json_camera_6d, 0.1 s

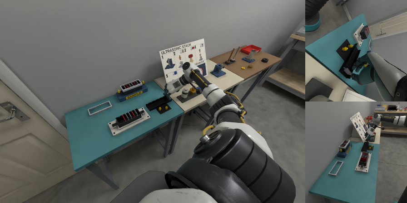R 110 -49 861, -24 30 92, -85 39 -35, 10, tips 15 35 125, 24 59 125, 6 59 125, -10 41 66, -21 39 60. Base. Head -41 47. Camera 653, 0 -68 -73
{"arm": {"position": [0.110, -0.049, 0.861], "rotation": [0.463, 0.871, -0.166, -0.853, 0.387, -0.350], "gripper": 0.010, "thumb": [0.015, 0.035, 0.125], "index": [0.024, 0.059, 0.125], "middle": [0.006, 0.059, 0.125], "ring": [-0.010, 0.041, 0.066], "little": [-0.021, 0.039, 0.060]}, "base": [0.000, 0.000, 0.000], "head": [-0.721, 0.818]}

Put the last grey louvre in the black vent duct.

{"arm": {"position": [0.111, -0.039, 0.871], "rotation": [0.456, 0.874, -0.169, -0.857, 0.381, -0.346], "gripper": 0.004, "thumb": [0.015, 0.041, 0.125], "index": [0.024, 0.054, 0.125], "middle": [0.006, 0.054, 0.125], "ring": [-0.010, 0.041, 0.066], "little": [-0.021, 0.039, 0.060]}, "base": [0.000, 0.000, 0.000], "head": [-0.721, 0.818]}
